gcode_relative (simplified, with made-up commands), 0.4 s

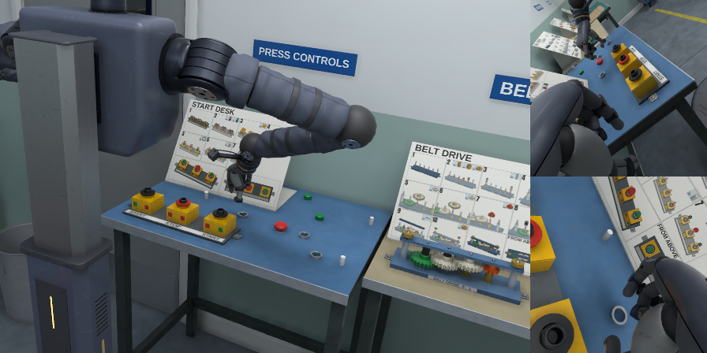R 379 -167 86, 0 0 -100, 79 61 0, 29, tips 16 16 107, 16 78 107, 6 43 74, -10 41 65, -21 39 59. L 398 359 171, -5 -26 -97, 16 95 -26, 19, tips 15 -23 125, 15 -70 125, 6 -43 74, -10 -41 66, -22 -39 59. Camera -843 -676 700, 88 30 -38, 36 -93 8

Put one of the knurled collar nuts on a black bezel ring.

T1 G91 G1 X53.0 Y-9.0 Z-28.6 A-0.6 B-0.2 C6.5 S29.5
T2 G91 G1 X0.0 Y0.0 Z0.0 A0.0 B0.0 C0.0 S19.2
